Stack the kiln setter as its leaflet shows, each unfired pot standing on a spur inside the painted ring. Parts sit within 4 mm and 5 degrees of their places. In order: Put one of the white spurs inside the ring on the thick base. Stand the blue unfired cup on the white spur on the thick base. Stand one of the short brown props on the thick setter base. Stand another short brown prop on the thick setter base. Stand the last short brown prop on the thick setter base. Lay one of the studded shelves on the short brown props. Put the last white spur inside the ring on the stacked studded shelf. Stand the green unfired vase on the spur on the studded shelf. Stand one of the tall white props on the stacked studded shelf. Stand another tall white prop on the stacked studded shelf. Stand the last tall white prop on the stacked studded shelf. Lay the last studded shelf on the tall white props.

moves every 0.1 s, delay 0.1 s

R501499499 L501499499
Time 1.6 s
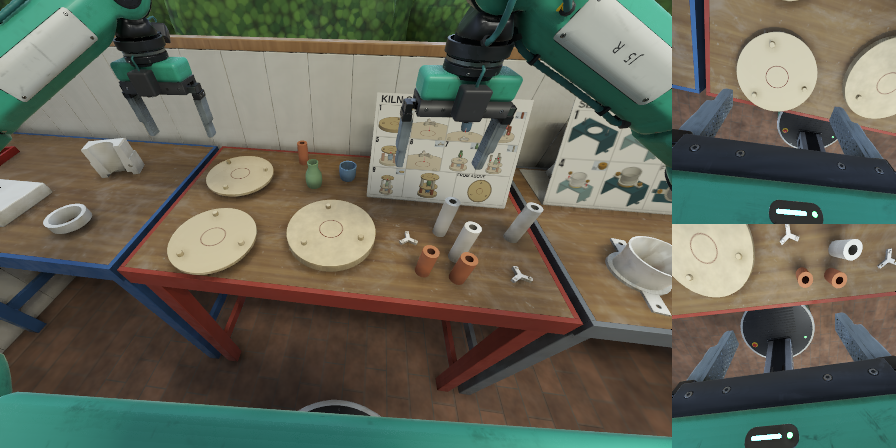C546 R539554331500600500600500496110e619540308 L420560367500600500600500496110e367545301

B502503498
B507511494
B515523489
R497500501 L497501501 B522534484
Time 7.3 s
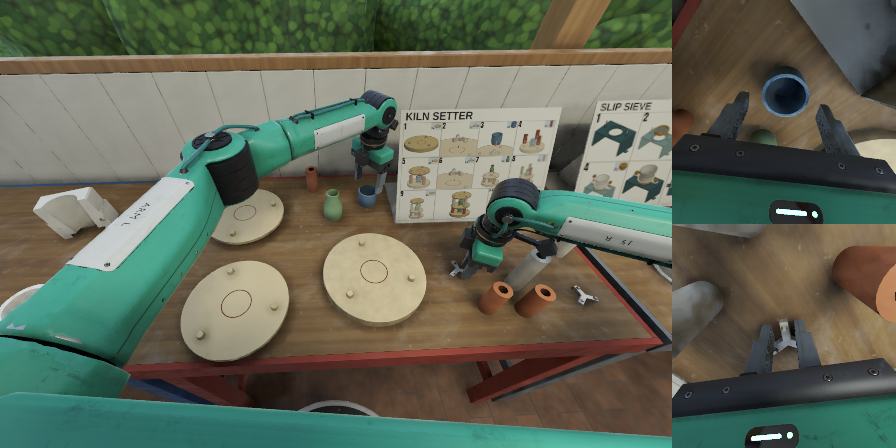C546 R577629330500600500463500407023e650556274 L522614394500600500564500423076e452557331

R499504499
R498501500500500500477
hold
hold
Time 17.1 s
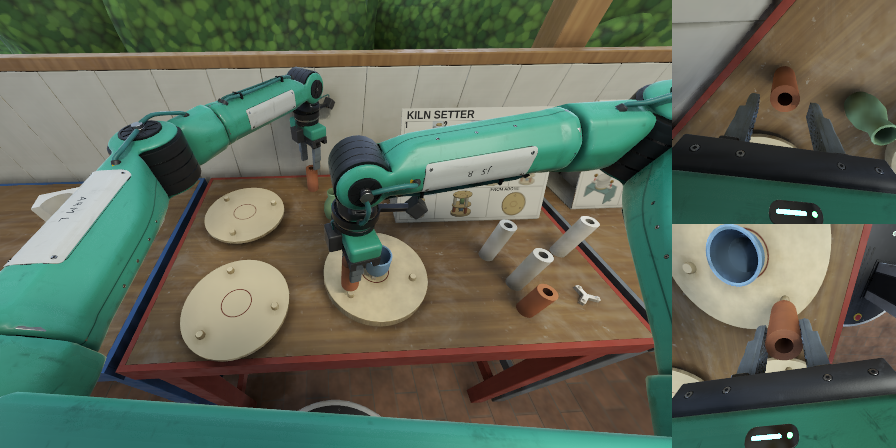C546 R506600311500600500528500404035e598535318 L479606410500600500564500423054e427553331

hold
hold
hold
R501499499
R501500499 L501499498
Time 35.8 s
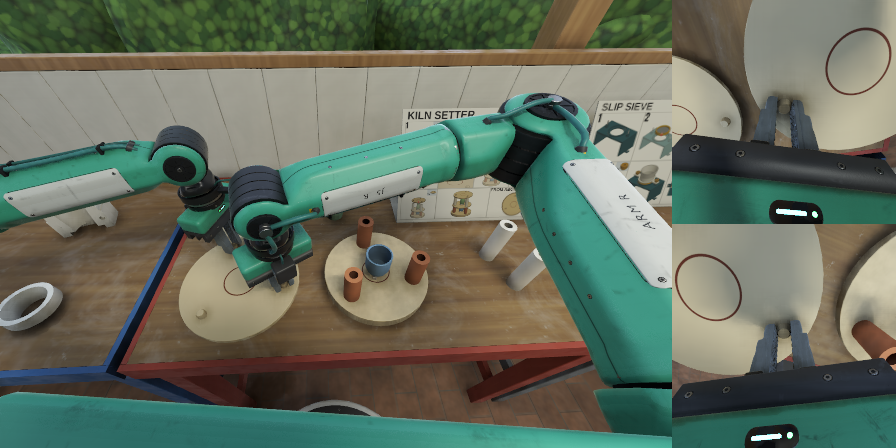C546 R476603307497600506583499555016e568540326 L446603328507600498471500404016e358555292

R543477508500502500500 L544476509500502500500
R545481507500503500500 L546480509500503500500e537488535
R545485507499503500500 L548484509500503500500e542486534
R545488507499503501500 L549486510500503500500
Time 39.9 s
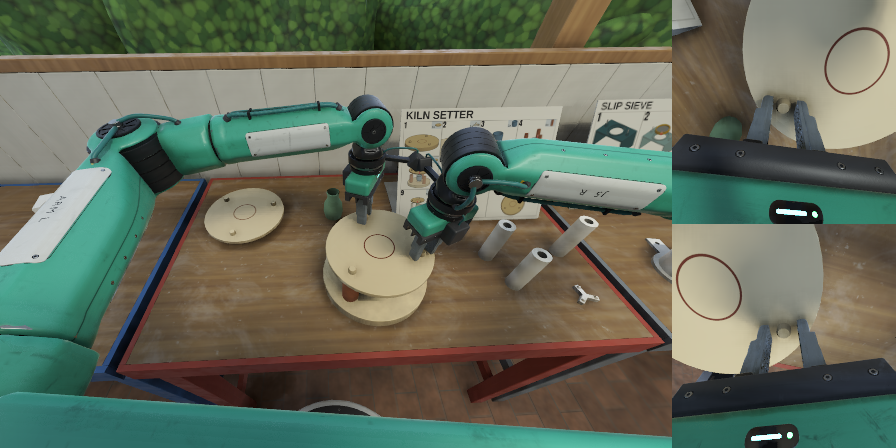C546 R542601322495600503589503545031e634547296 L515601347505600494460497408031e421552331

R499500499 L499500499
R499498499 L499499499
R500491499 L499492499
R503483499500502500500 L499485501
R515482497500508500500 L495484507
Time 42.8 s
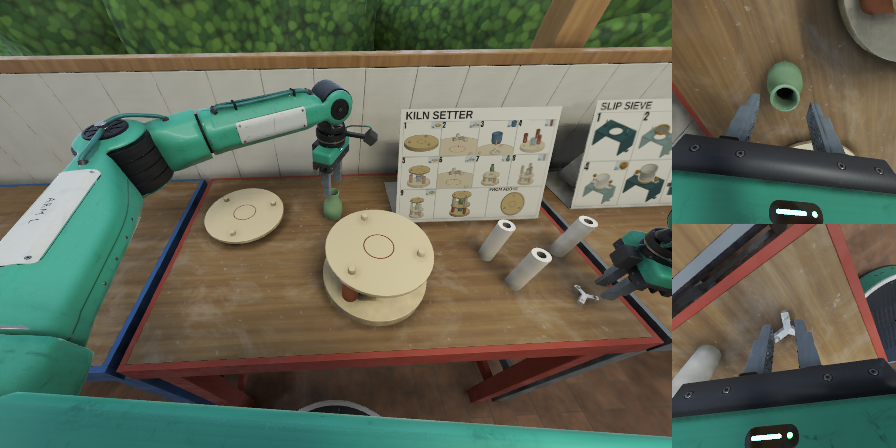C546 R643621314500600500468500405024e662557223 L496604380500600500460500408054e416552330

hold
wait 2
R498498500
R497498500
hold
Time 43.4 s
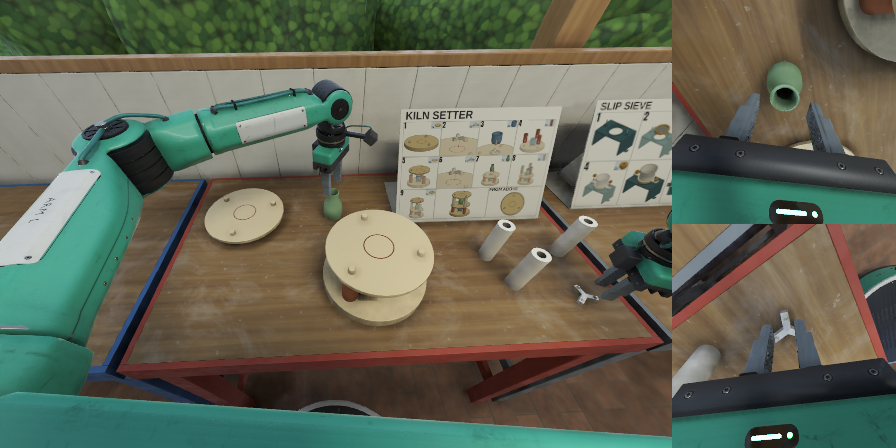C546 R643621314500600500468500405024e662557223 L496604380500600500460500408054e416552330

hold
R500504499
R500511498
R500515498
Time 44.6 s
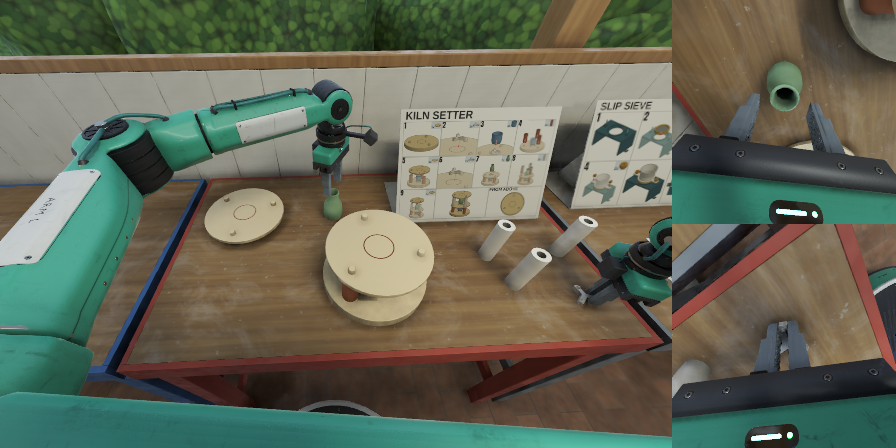C546 R643629313500600500468500405009e662557224 L496604380500600500460500408054e416552330

R499497499
R498488499
R497475500
R492459500500499500500
R484447501500498500500
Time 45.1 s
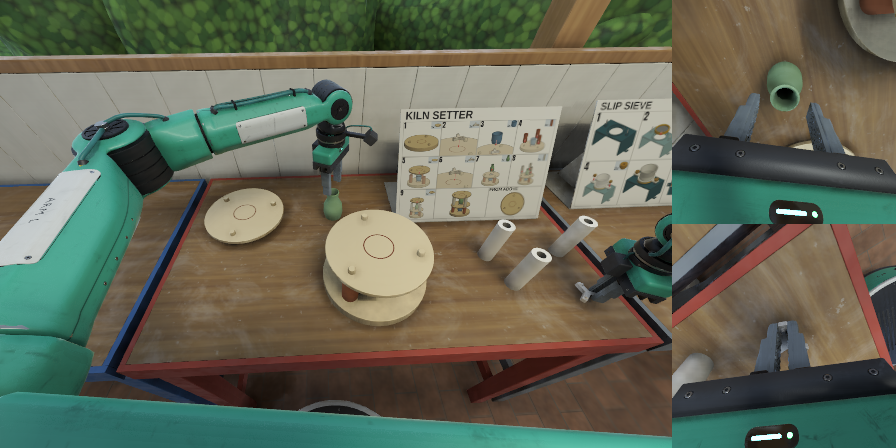C546 R642625313500600500468500405009e662557223 L496604380500600500460500408054e416552330

R471446503500497500500
R459451505500495500500
R449460507499493500500
R443468508499492500500e499492539 Le502501499
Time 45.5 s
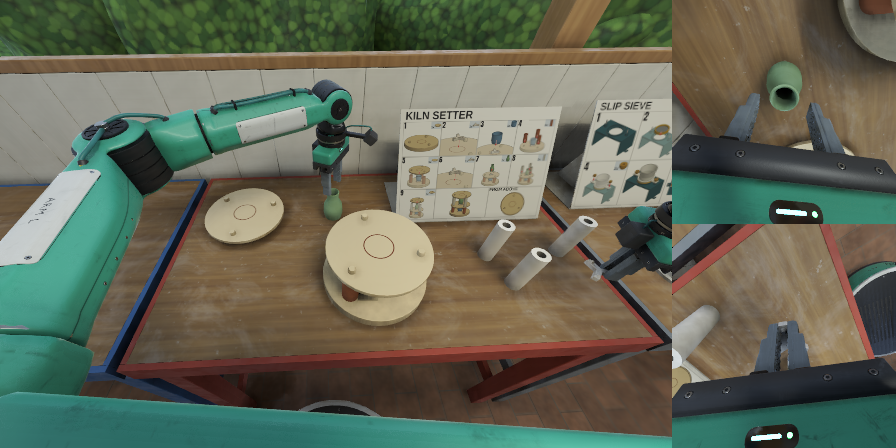C546 R631603315500600501473501404009e662556227 L496604380500600500460500408054e416552330

R439476509500491500500e496488544 Le502501500
R438481509500490500500e494486546
R436486508500490500500
R435490507500489501500
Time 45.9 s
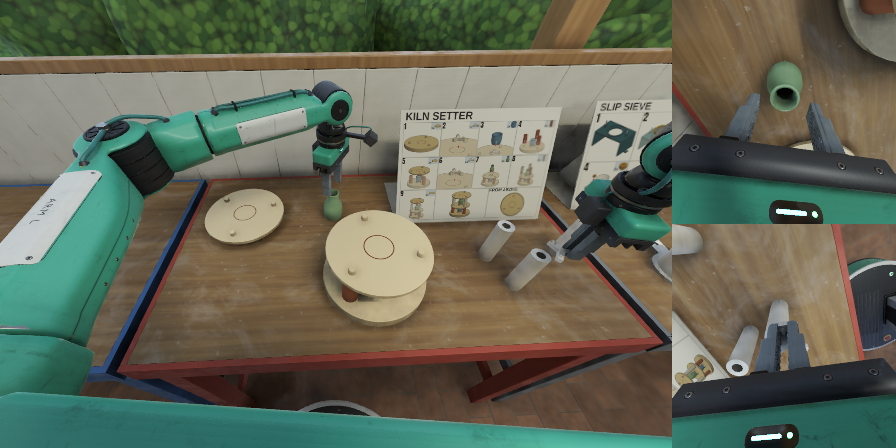C546 R606593318501600500486500401009e661551244 L496604380500600500460500408054e416552330

R434494507500489501500
R434496508500489501500e477486558
R434498509500489501500e471484559
R434499509500489500500
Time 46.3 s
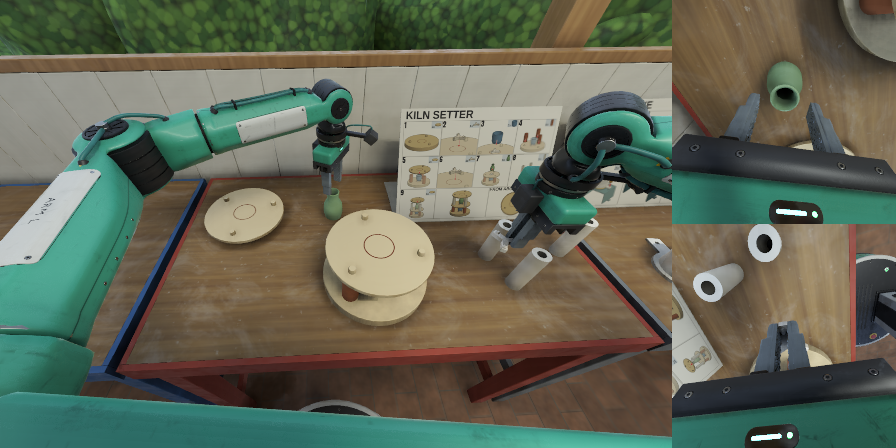C546 R575589322500600500504500400009e650544274 L496604379500600500460500408054e416552330

R434500508500489500500
R434500507500489501500
R434500507500490501500e454492551
R436502508501492501500e451494547
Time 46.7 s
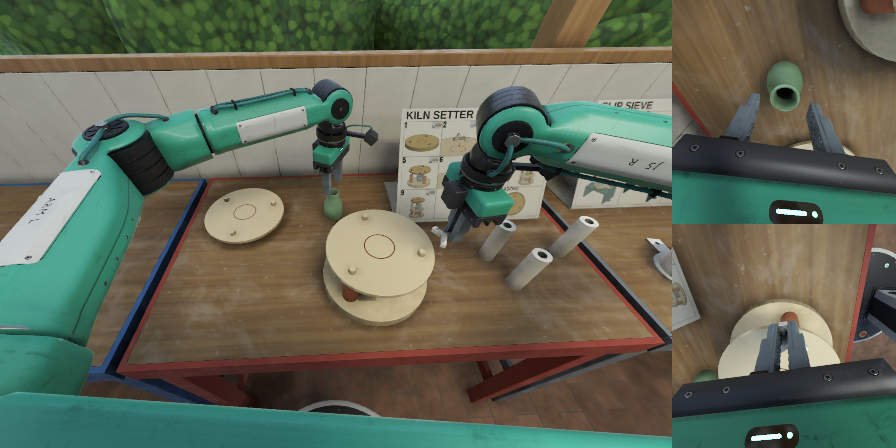C546 R551590325501600499518499402009e637541292 L496604379500600500460500408054e417552330

R446508507501493501500e455500538
R458515505500495501500e465505528
R476518502
R491516500
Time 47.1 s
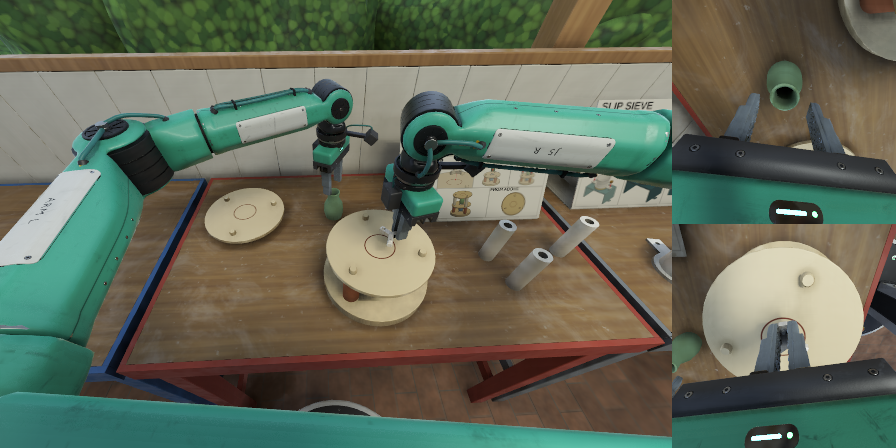C546 R528593327501600500528499404009e619539308 L496604379500600500460500408054e417552330

R499509499
hold
hold
R500499500500499500500
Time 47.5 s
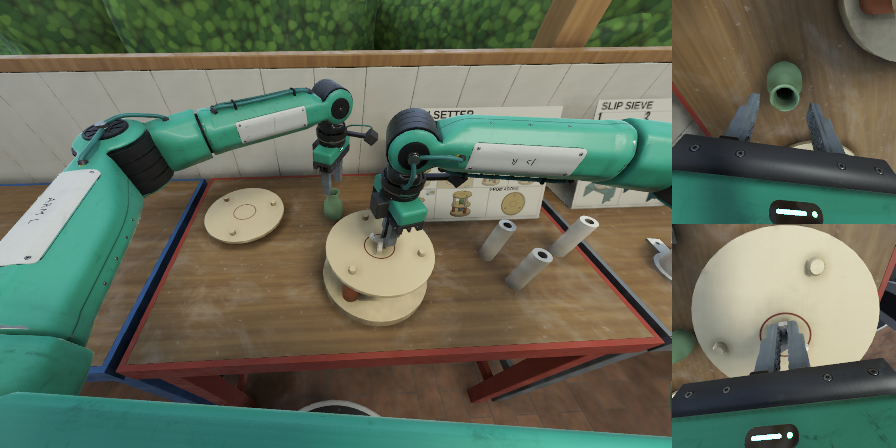C546 R526598328500600500528500404009e617541310 L496604379500600500460500408054e417552330

hold
hold
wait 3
R500500498
hold
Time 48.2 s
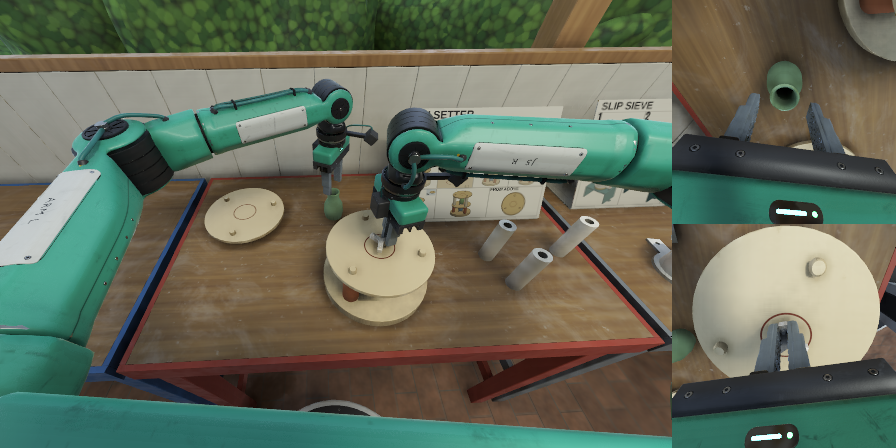C546 R526598328500600500529500404009e617542310 L496604379500600500460500408054e417552330

hold
hold
R499502499500501500505 L501507499
R498504499 L501514498501500501500
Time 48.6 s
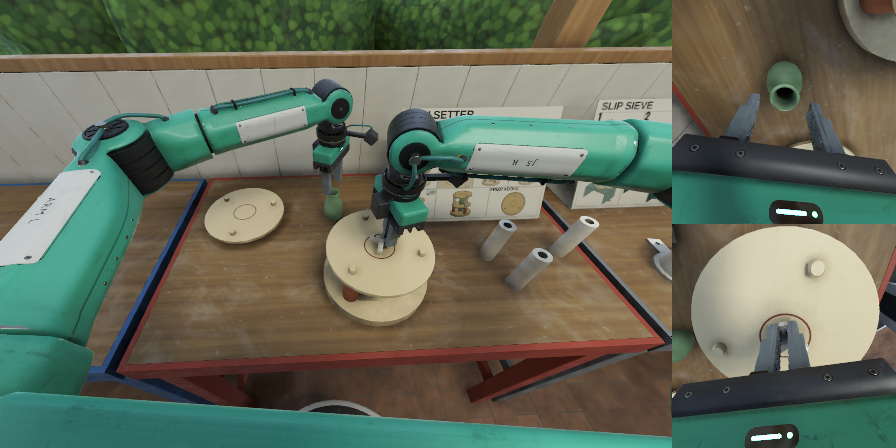C546 R526598328500600500529500404009e617542310 L496604379500600500460500408054e417552330

R498505500 L500518498
R499504499 L499516499500500500500
R500503499 L499512499
R500501499501500500515 L499508499500500500495
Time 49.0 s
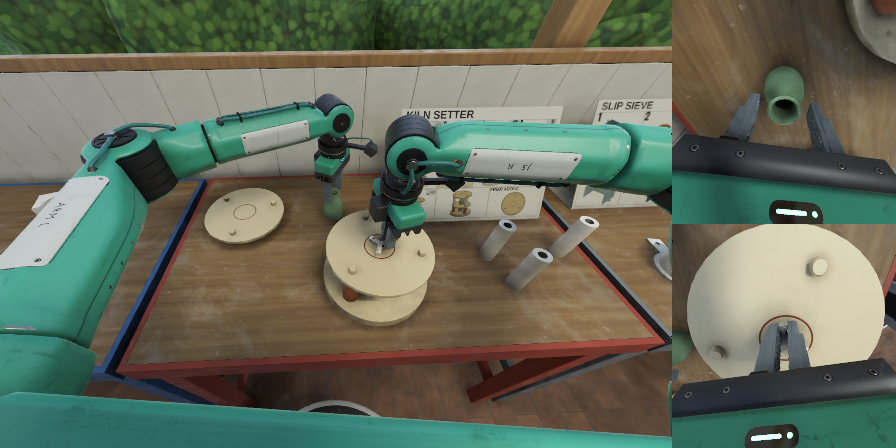C546 R526600328500600499528500404009e617543310 L496612379500600500460500408054e417556330

R500500499500500500511
L500500499500500500495
L500499499
L500499499500500500495
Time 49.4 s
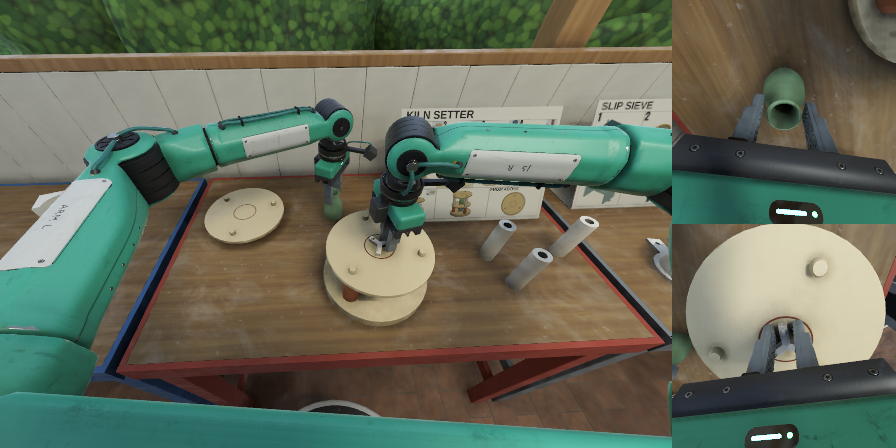C546 R526600328500600499528499404020e617543310 L496613379500600500460500408044e417557330

hold
L499499499500500500495
hold
L499499499501500500495
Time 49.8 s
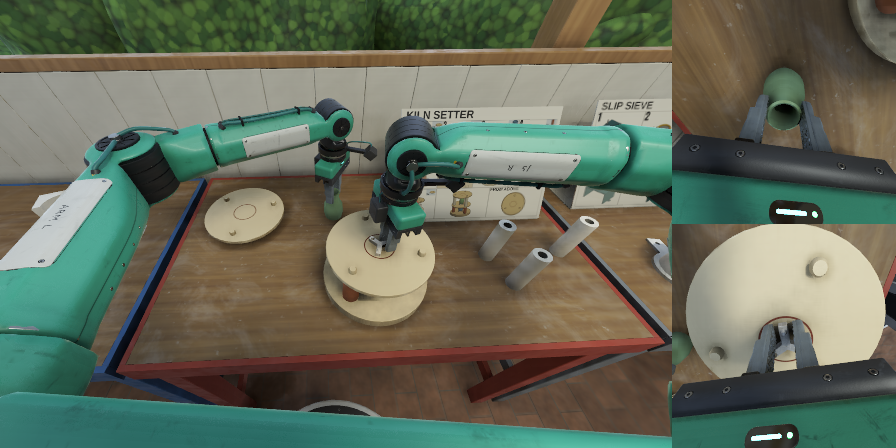C546 R526600328500600499528499404020e617543310 L496613379500600500460500408035e417557330

Le501496501
R500498499 L500497499
R500490499 L500488499
R503482500 L501476497
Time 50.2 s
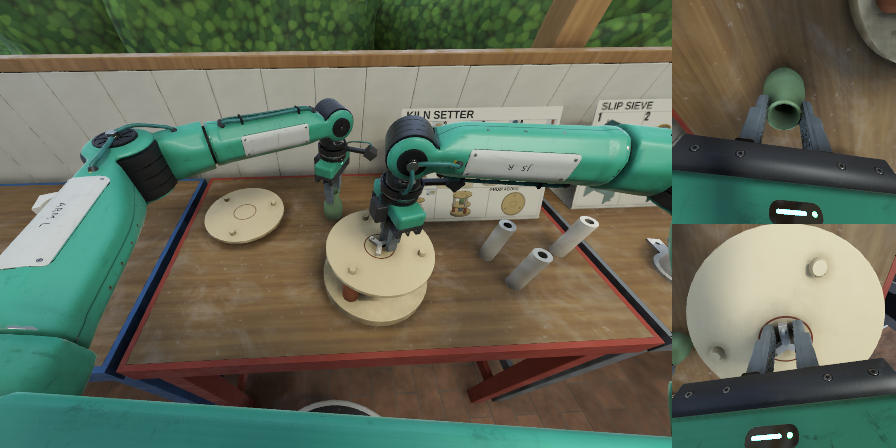C546 R526600328500600499528499404020e617543310 L496613379499600501460500408035e417556330

R513482501 L503459493
R526486504501500500534 L506446487
R543491508 L511442477e503472498
R556496511 L514448467e505472498
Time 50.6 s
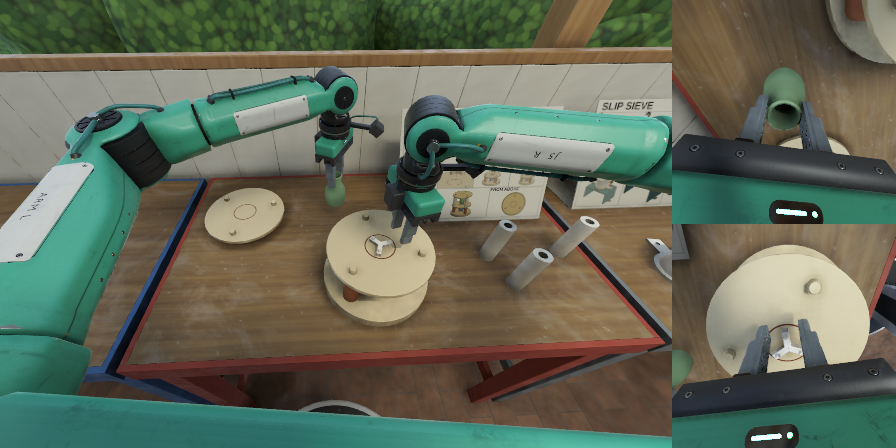C546 R533593329500600500528500404043e622541306 L498594375500600501460501408035e417549330

R562498511 L518456456499500500500e506477498
R562498510 L522465448e509483499
R561498509500500499500 L524473445e510485499
R561499509 L524479443e514488500
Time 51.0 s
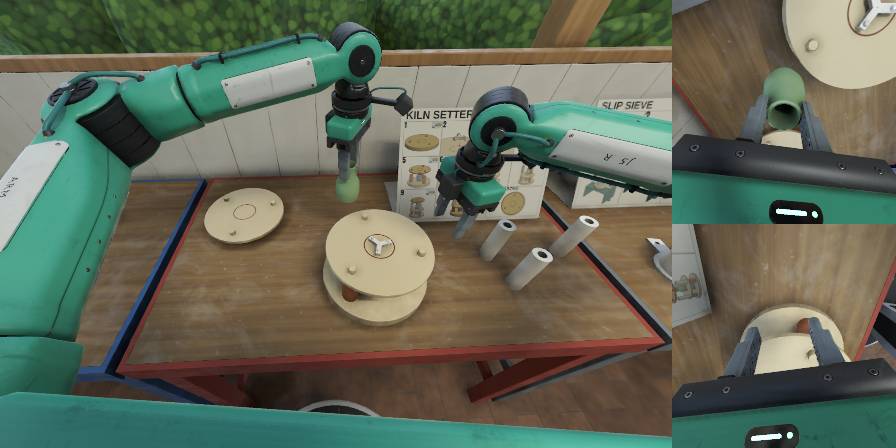C546 R559593335499600500528500404054e638543291 L506577357500600501460500408035e418538329

R561500511 L525485443e516489500
R559500513 L526492445
R552503511 L522500453
R541505508 L516509465
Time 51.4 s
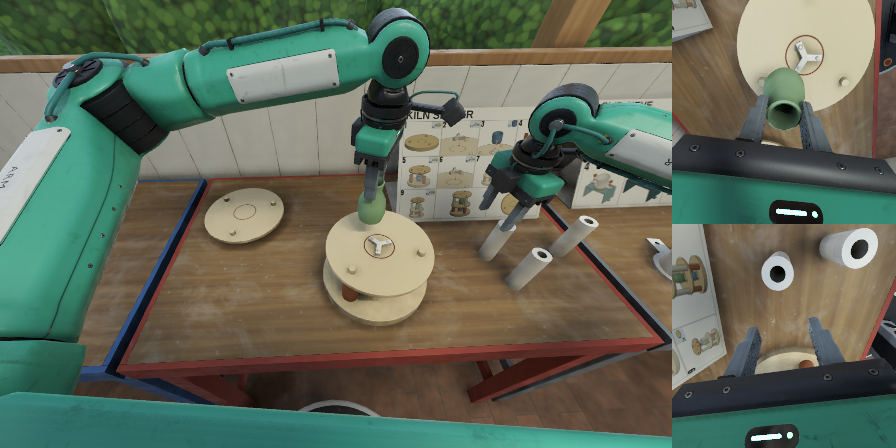C546 R585593340499600500528500404054e649547276 L518572334499600501460500408035e425533329

R525508506 L508514479
R512510503e502502496 L502514491
R503507501e500500500 L499508498
Re499500502
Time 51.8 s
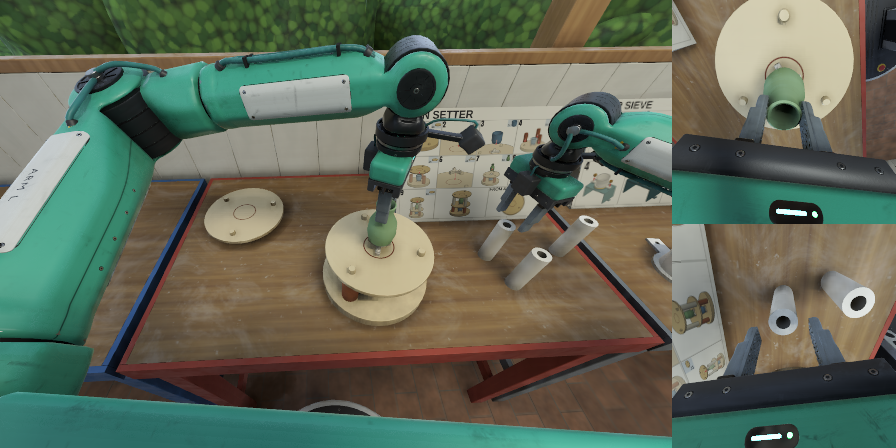C546 R595597343500600500528500404054e652549270 L521578327499600500460500408035e429535330

hold
hold
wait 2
R498498499
hold
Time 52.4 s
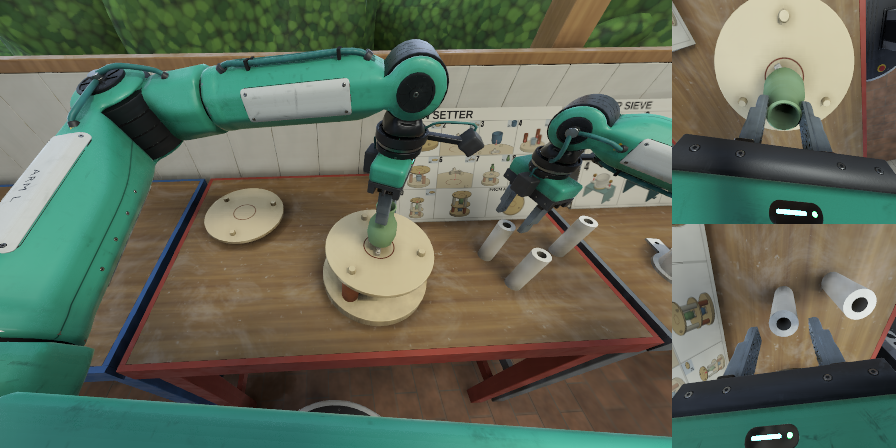C546 R595598343500600500528500404054e652549270 L521578327500600500460500408035e429535330

hold
hold
R499507500 L499501498500500500490
R499516500 L499504497
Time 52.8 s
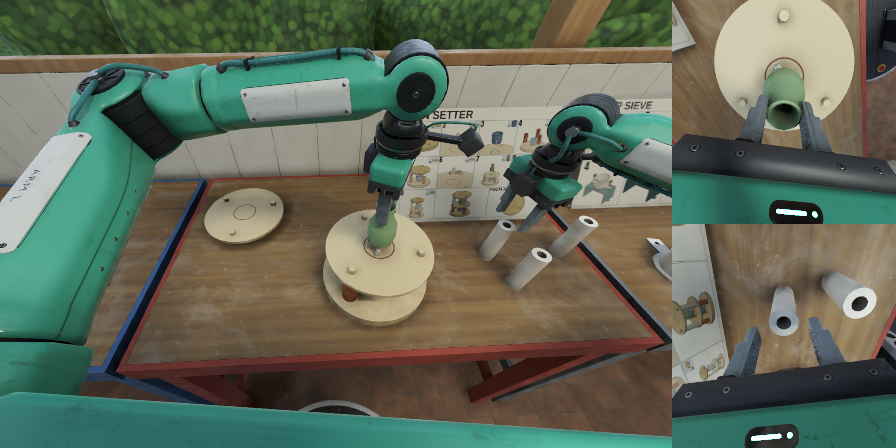C546 R595598343500600500528500404054e652549270 L521578327500600500460500408035e429535330

R499522499 L499505498
R499523499 L499505499
R499518500
R499510500500500500460 L498501498500500500516
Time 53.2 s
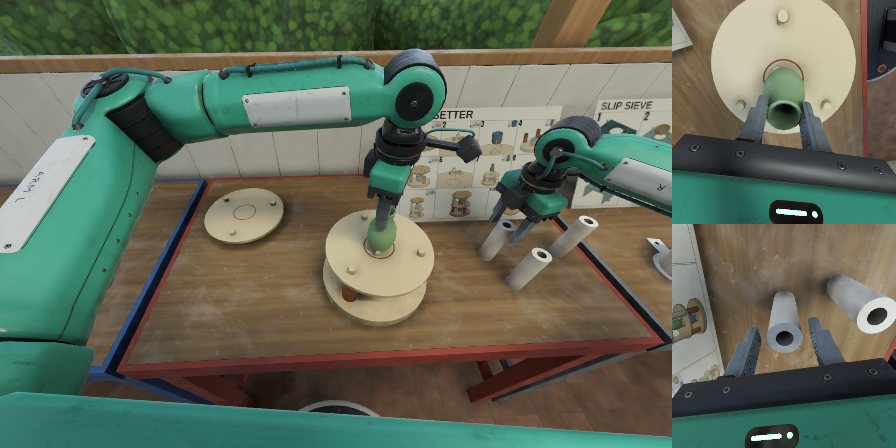C546 R595607343500600500528500404054e653552270 L521581327500600500460500408034e429536330

R498503499500500500460
R499500499500500500460
R499499499500500500490
R499498499500500500490 L499498500
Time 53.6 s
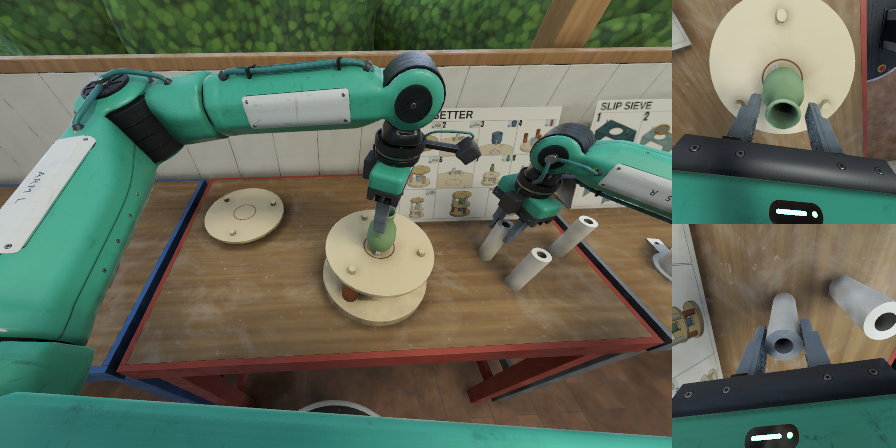C546 R595609343500600500528500404036e653553270 L521581326499600500460500408050e429537330

R498488498500500500490 L499490499
R496476495 L498482498
R489464483e501487496 L493479499
R480458469 L485481503e487492497
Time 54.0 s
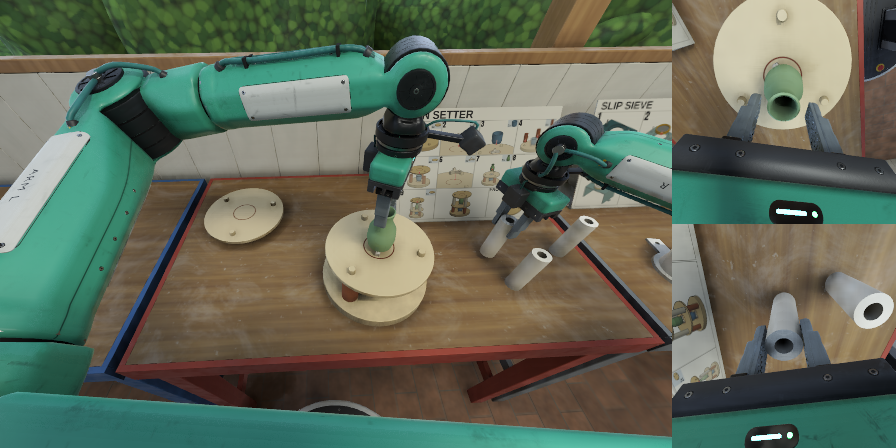C546 R593601340500600500528500404036e653550269 L520575326499600500460500408050e428534329

R469459458 L468488509e471497496
R462465454 L454495514e457502494
R456472454 L444499518e448508491
R452475457 L440500520e446508487
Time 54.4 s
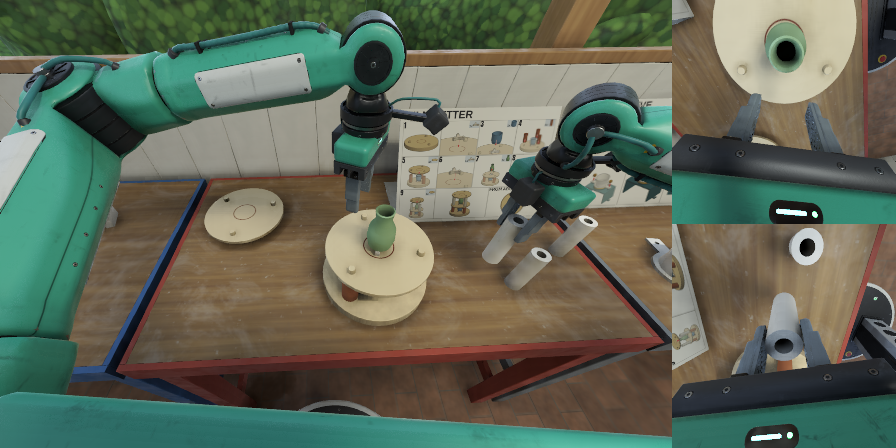C546 R581587325500600500528500404036e653545267 L506572331500600500460500408050e417533328

R448479462 L441500520
R444481467 L443500519
R440481474 L444502520
R436479481e458469549 L442503521
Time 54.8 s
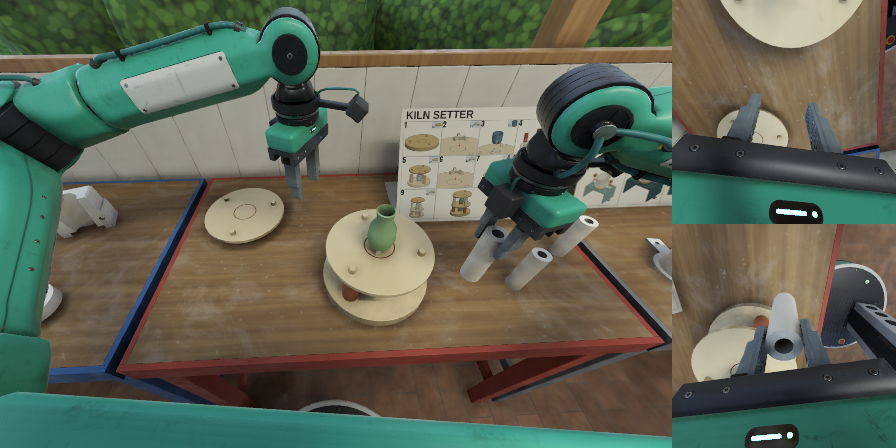C546 R556578308500600500528500404036e644536282 L479572341500600500460500408050e391538319

R433479489e449468551 L441502522
R432481496e443469548 L443501522501500500500
R432482503 L450501519
R435482509 L458502515
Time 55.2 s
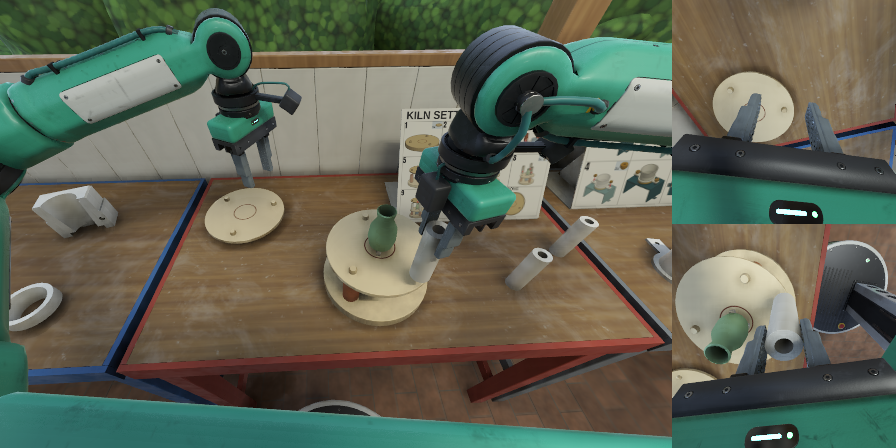C546 R532571306501600500528499404036e627525297 L458574349500600500460500408050e378541311

R442486512 L470502510
R452491512e453489522 L482502505
R469498508e469494513 L493500501
R485504504
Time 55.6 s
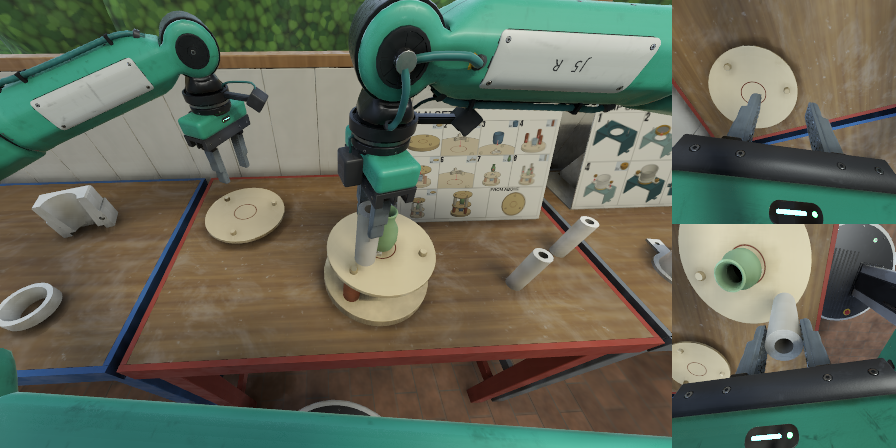C546 R510566310501600499529499404036e604518310 L446575353500600500460500408050e371544305

R495504501
R499501500 L502499499
hold
hold
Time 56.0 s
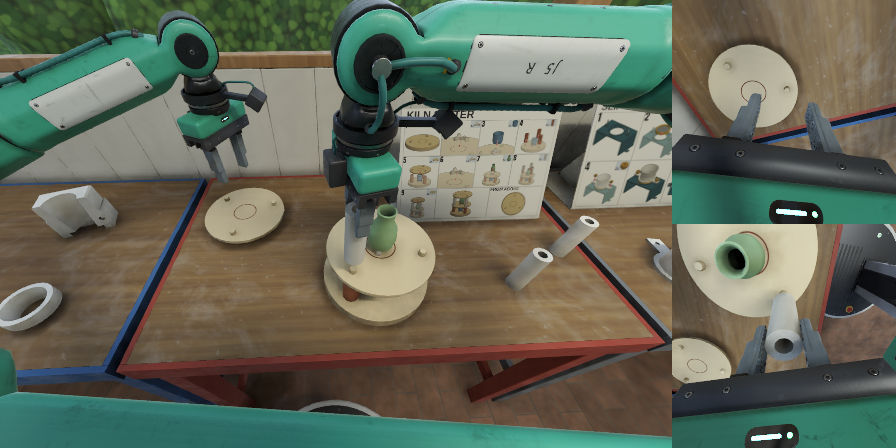C546 R507568311500600500528500404036e600517312 L446575353500600500460500408050e370544305

hold
hold
R502499499 L502498499
R503499499 L503498499
hold
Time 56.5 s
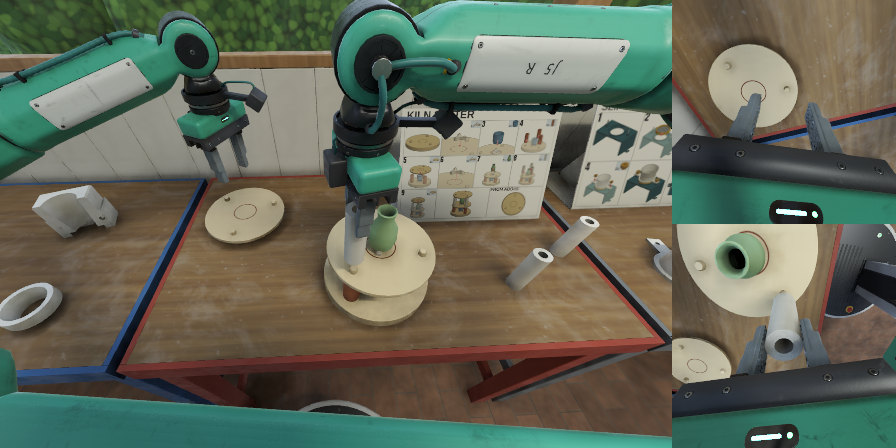C546 R507568311500600500528500404036e600517312 L446575353500600500460500408050e370544305

hold
hold
R501506499
R501514499
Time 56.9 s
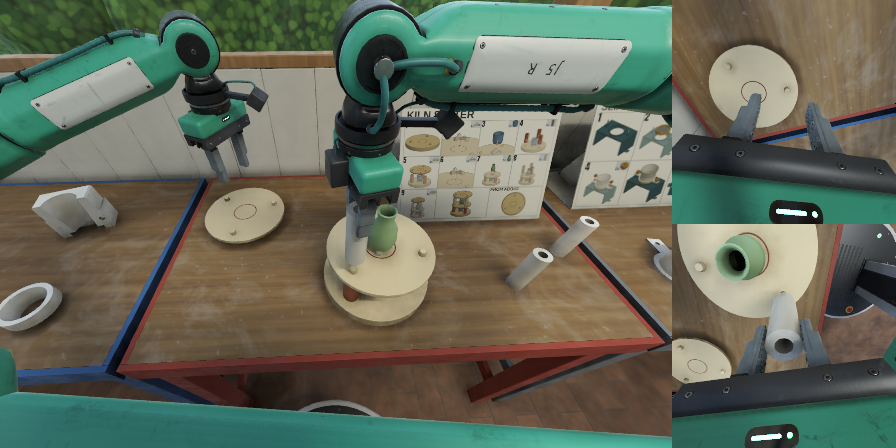C546 R508568311500600500528500404036e600517311 L446574353500600500460500408050e371544305

R501519500
R500520500
R500517499
R500511498
